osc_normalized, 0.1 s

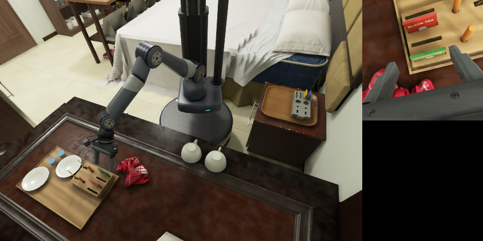R 620 -403 221, 53 -21 -82, -36 -93 0, 76. Base. Camera 1010 52 996, -65 -11 -75, -8 99 -8

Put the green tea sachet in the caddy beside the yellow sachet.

[0.011, -0.012, -0.009, 0.005, -0.005, -0.007, -0.39, 0.000, 0.000, 0.000]
